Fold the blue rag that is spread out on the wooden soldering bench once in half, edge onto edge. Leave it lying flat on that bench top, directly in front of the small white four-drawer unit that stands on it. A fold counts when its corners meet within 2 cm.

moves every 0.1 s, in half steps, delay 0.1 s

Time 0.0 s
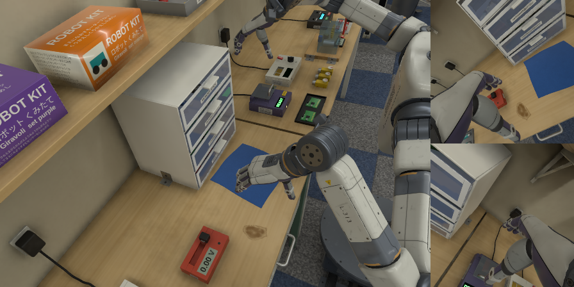C545 R518628480500600500410500544096t515488623i521606624m504606625r487607622l472604602e593607528 L515648357500600500590500456096t515512623i521394624m504394625r487393622l472396602e572653294

hold
Rm500498500
Ri498500500m500481499r500489501l500498501
Ri496500500m500456485r500458494l502476507
Ri495500500m502445462r502437467l506446496
Rm502459456r503449447l507439468
Ri498500500m502482469r502476457l505461455
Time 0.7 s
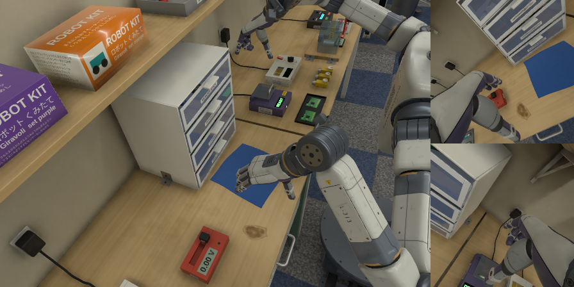C545 R518628480500600500410500544073t515488623i516605624m505548591r489543591l477550598e593607528 L515648357500600500590500456096t515512623i521394624m504394625r487393622l472396602e572653294

Rl501489465
Rm500499494r500500496l500501484
Rm500500495r500500498l500501494
R509506495500494500500r500501496l501500497 L507500513500510500500
R522516488500486500500r500501496 L517500536500524500500
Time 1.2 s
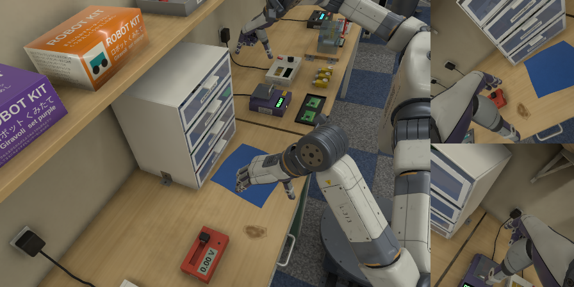C545 R518628480500600500409500543072t515488623i516605624m506544575r490539569l479539561e593607528 L515648358500600500589500454096t515512623i521394624m504394625r487393622l472396602e572653294

R530522485500480500500r500500498 L525498553500536500500
R532524484500480500500r500500499 L528498559500538500500
R532526481500480500500 L527498557500538500500
R533526480500478500500 L528500556500540500500
R534526481499478499500 L528498556501540499500
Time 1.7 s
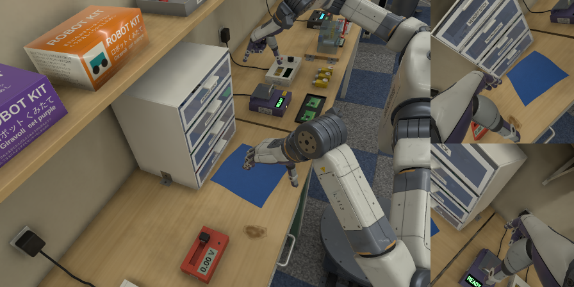C545 R525633476499600500404499528072t515488623i515605624m506544574r490540567l479539560e596610532 L521648371500600499572500431096t515512623i521394624m504394625r487393622l472396602e569648294

R533524482499478499500 L528498556501538499500
R532524481500478500500 L527498557501538499500
R532524481500478500500 L527500557501538501500
R532524481500478500500 L525498556501538501500
R533524482499480499500 L528498556501540499500
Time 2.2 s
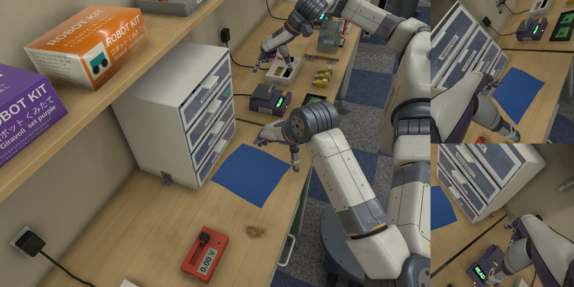C545 R534640470499600500400499507072t515488623i515605624m506544574r490540567l479539560e600616538 L529648386499600499541500409096t515512623i521394624m504394625r487393622l472396602e563635295

R526520487499484499500 L521500543501530499500
hold
R503502497 L501500504
hold
hold
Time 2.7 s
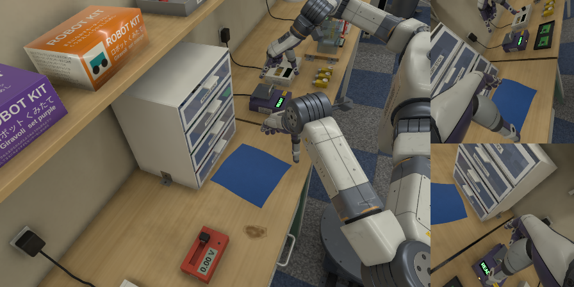C545 R538643468500600500400500500072t515488623i515605624m506544574r490540567l479539560e601618539 L531648392500600500529500404096t515512623i521394624m504394625r487393622l472396602e561629296

L500500500500500500500
B500504498
B500510494
B500517489
B500524484
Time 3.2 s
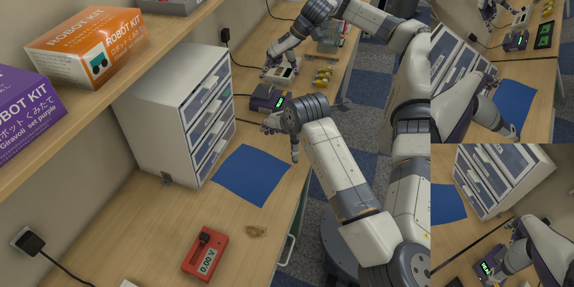C545 R537643467500600500400500501072t515488623i515605624m506544574r490540567l479539560e602618536 L530648391500600500527500404096t515512623i521394624m504394625r487393622l472396602e558629294

B500530480
B500536477
B499542474
B497548470
B496553467
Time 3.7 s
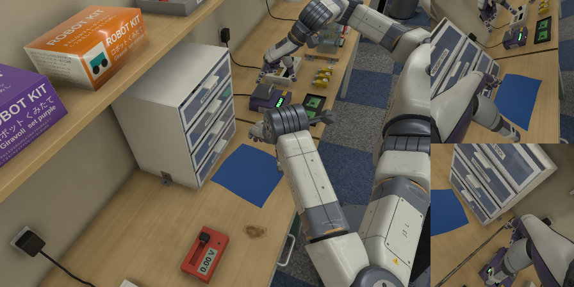C545 R534643460500600500400500509072t515488623i515605624m506544574r490540567l479539560e604618525 L520648384500600500519500402096t515512623i521394624m504394625r487393622l472396602e543629287

B495557464
B493560462
B490564460
B488567458
B486569457
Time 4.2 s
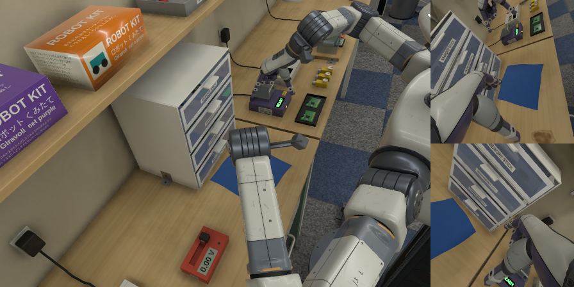C545 R529643441500600500403500525072t515488623i515605624m506544574r490540567l479539560e608618493 L503647369500600500503500400096t515512623i521394624m504394625r487393622l472396602e508629269

B483569456
B480569456
B478570455
B476568456
B474565457
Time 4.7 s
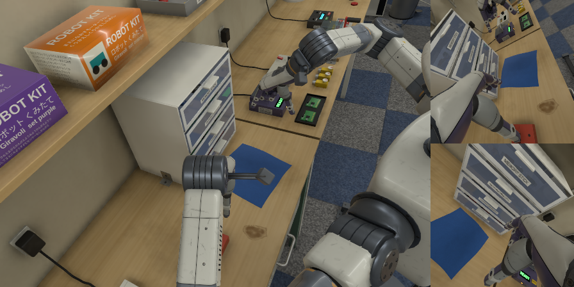C545 R526643422500600500408500539072t515488623i515605624m506544574r490540567l479539560e612618465 L490648354500600500488500401096t515512623i521394624m504394625r487393622l472396602e482629256

B473562459
B473557461
B472554462
B473549465
B474544468
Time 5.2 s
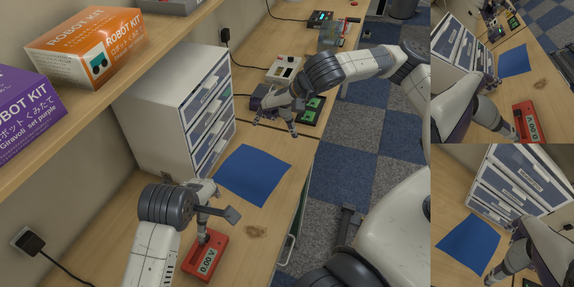C545 R525642399500600500416500554072t515488623i515605624m506544574r490540567l479539560e616618424 L478648338500600500472500404096t515512623i521394624m504394625r487393622l472396602e451629241

B476539471
B478533475
B481528478
B484523482
B487517486
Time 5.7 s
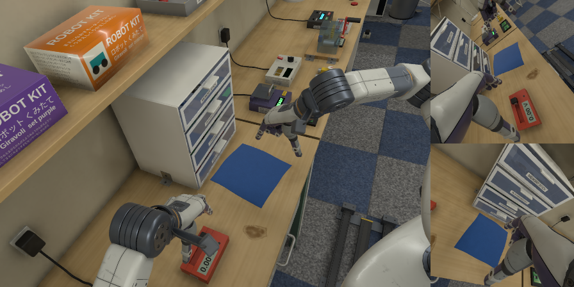C545 R525642386500600500421500561072t515488623i515605624m506544574r490540567l479539560e618618405 L473648329500600500464500407096t515512623i521394624m504394625r487393622l472396602e439629236

B491512491
B495506495
hold
hold
hold
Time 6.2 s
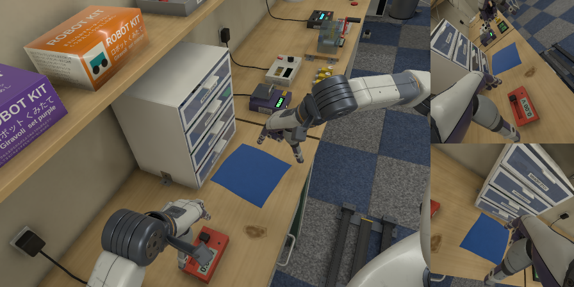C545 R525643383500600500422500563072t515488623i515605624m506544574r490540567l479539560e619618397 L472648327500600500462500408096t515512623i521394624m504394625r487393622l472396602e435629234

hold
hold
R488518531
R477538563500502500500
R471552580
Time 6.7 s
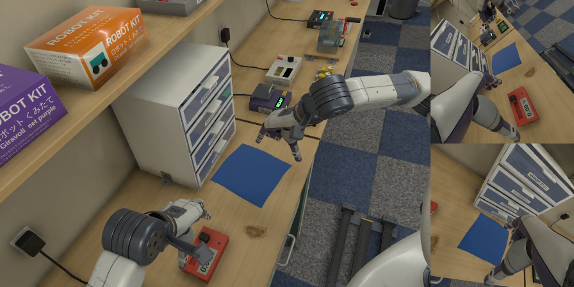C545 R523646388500600500422500563072t515488623i515605624m506544574r490540567l479539560e619621398 L472648327500600500462500408096t515512623i521394624m504394625r487393622l472396602e435629234

R471552580500502500500
R471550577501502501500
R473544573501502501500
R482530548
R494512520
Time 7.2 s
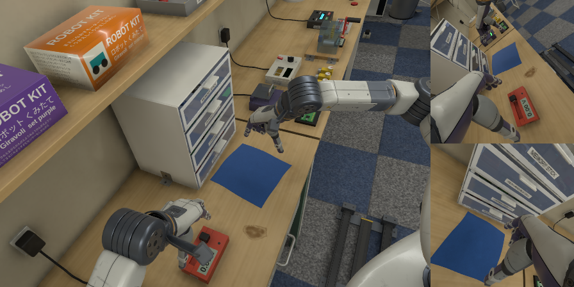C545 R516658406500600499423501564072t515488623i515606624m506544574r490540567l479539560e616628398 L472648327500600500462500408096t515512623i521394624m504394625r487393622l472396602e435629234

hold
hold
hold
R479538504
R462574509
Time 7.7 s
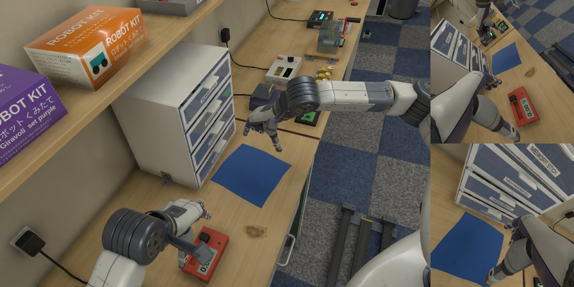C545 R516658407500600500423500564072t515488623i515605624m506544574r490540567l479539560e616628398 L472648327500600500462500408096t515512623i521394624m504394625r487393622l472396602e435629234

R453598509
R456596509500498500500
R464598506
R474592505
R486574502500500500500
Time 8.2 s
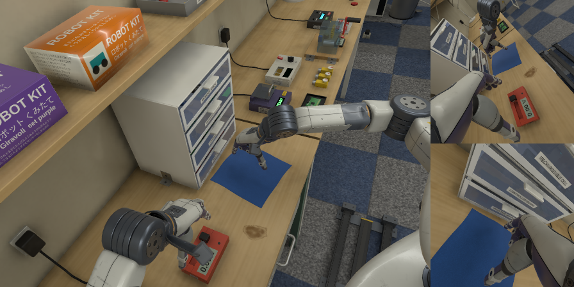C545 R505684409500600499423501564072t515488623i515606624m506544574r490540567l479539560e607640397 L472648327500600500462500408096t515512623i521394624m504394625r487393622l472396602e435629234

R496556501
R500536500
R501526499
R500514500
hold
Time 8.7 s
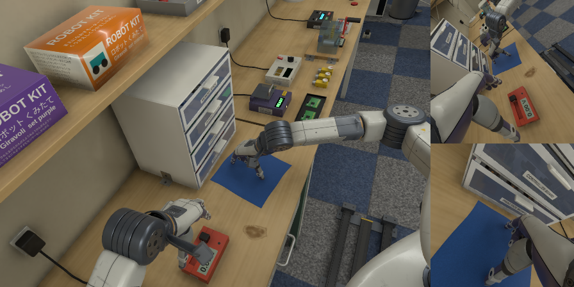C545 R505693409500600500423500563072t515488623i515606624m506544574r490540567l479539560e607645397 L472647327500600500462500408096t515512623i521394624m504394625r487393622l472396602e435629234

hold
R523508489499496499500
R546508479499492499500
R562508475499488499500
R563508473500486500500
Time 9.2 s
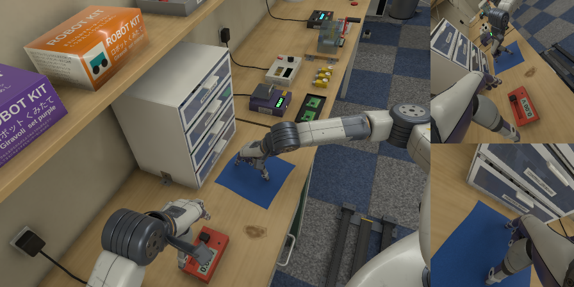C545 R511693405500600500420501560071t515489623i515607623m506544574r490540567l479539560e614645397 L472648327500600500462500408096t515512623i521394624m504394625r487393622l472396602e435629234

R560508473500488500500
R559508472499488499500
R560508473499488499500
R556508475500488500500
R539508483500492500500t500498500i500498501
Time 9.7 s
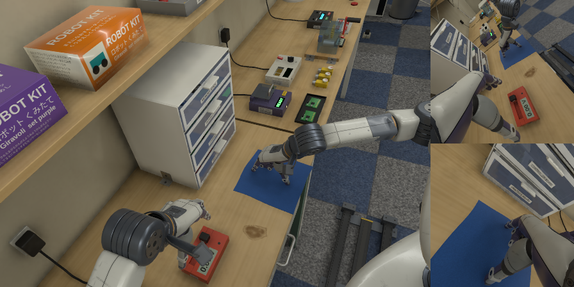C545 R525693399500600500414500551071t515489623i515607623m506544574r490540567l479539560e630644396 L472648327500600500462500408096t515512623i521394624m504394625r487393622l472396602e435629234

R517508492
hold
hold
hold
R504486499
R508466500500500500500t500504501i500495502
